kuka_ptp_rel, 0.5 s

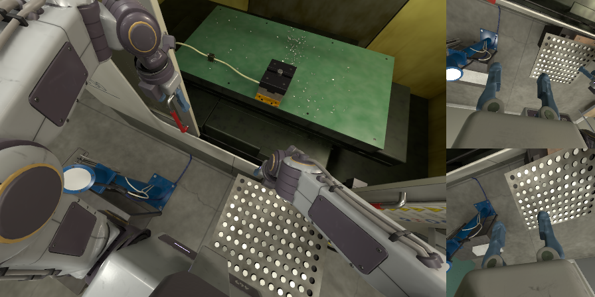R joints 146 -2 38 109 26 -36 18, 359 -63 214, 4 -1 -100, -2 -100 1, 54. L joints 164 -11 -30 93 -53 -67 26, 380 258 399, 4 0 -100, 2 -100 0, 60. Torso joints 771. Base. Camera 210 25 718, 32 16 -93, 45 -89 0

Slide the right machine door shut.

R: PTP_REL {A1 -0.63, A2 7.97, A3 -14.67, A4 14.04, A5 0.29, A6 29.48, A7 -5.25}
L: PTP_REL {A1 -7.02, A2 -1.65, A3 -2.58, A4 20.31, A5 19.14, A6 37.62, A7 -18.76}
L: GRIP(54.0)
